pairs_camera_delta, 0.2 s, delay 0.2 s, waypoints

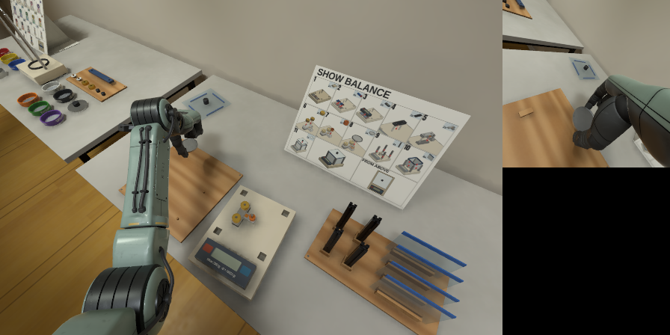R -200 -75 761, 3 58 81, 14 -81 57, 34, tips 19 19 149, 20 92 150, 8 54 78, -13 50 69. Base. Camera 661, -3 -61 -79

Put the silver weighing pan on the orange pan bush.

position x=+39 y=+34 z=-30 rotation rx=-0.4 ry=+0.0 rz=+0.0 grip=-14 thumb thumb_x=+1 thumb_y=+6 thumb_z=-1 index index_x=+0 index_y=-6 index_z=+0 middle middle_x=+0 middle_y=+0 middle_z=+0 ring ring_x=+0 ring_y=+0 ring_z=+0 | base forward=+0 left=+0 turn_left=+0.0
